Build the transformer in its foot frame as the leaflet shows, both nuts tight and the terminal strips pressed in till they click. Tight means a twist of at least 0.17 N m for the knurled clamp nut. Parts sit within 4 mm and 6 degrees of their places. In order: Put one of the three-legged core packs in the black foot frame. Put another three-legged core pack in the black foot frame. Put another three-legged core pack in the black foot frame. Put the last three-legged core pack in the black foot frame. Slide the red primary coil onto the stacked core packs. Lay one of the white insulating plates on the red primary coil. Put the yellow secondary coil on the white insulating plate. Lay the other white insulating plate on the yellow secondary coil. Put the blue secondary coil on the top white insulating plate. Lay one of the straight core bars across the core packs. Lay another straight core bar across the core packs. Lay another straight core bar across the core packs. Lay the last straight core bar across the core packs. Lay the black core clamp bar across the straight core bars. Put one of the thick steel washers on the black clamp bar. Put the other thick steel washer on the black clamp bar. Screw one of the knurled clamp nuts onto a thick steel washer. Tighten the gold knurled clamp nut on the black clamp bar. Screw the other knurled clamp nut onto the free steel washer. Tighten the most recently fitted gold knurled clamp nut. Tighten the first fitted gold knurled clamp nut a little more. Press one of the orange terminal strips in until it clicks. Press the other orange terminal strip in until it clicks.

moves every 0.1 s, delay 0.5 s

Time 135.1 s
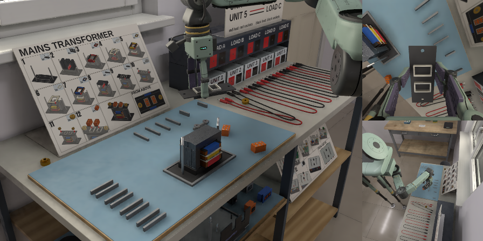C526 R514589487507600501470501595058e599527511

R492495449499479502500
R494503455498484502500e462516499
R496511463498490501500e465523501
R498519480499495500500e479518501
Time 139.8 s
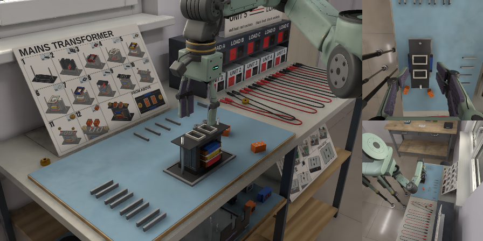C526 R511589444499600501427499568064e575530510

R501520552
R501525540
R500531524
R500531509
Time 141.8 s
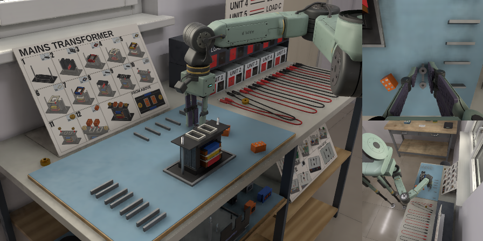C526 R513617491500600500427500568022e600551515

R500498500
R500489499
R500479499500499500500
R501474499500493500500e500491499
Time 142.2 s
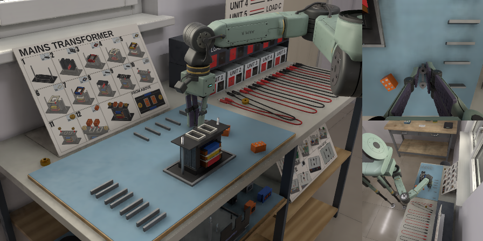C526 R513617491500600500427500568016e600551515

R501471498500486500500
R504468490500479499500
R508465481500472499500
R510472475500467500500
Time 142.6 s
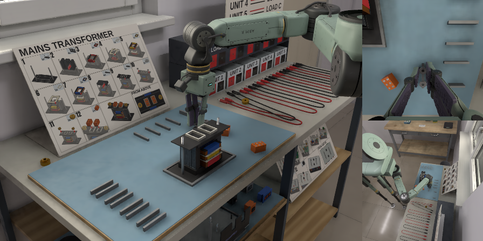C526 R513615491500600500427500568015e600550515

R510482472500466500500
R511487466500465499500
R511487461499465499500
R511488460499465499500
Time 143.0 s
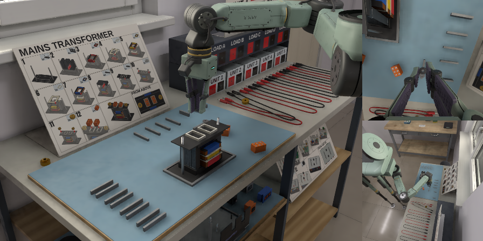C526 R514602489500600500415500553015e601545515

R510491463500466499500
R508495471500471500500e487499500
R506499477499476500500e494489498
R505505482499486500500e497489498
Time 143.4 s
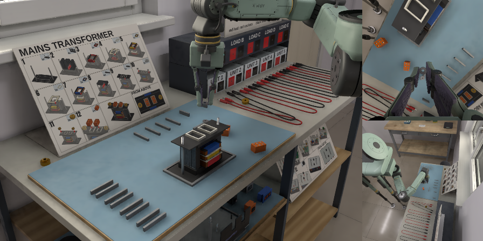C526 R518593477499600501400499505015e600542514

R505509486
R503506492
R501502497
hold
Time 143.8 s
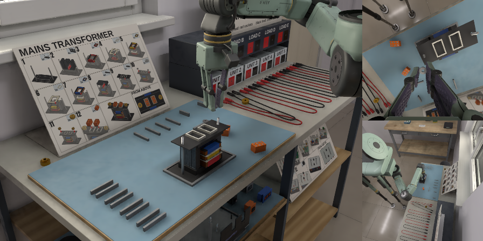C526 R522589462500600501410500457015e594542514

hold
R500501500
R500503501
R500505501
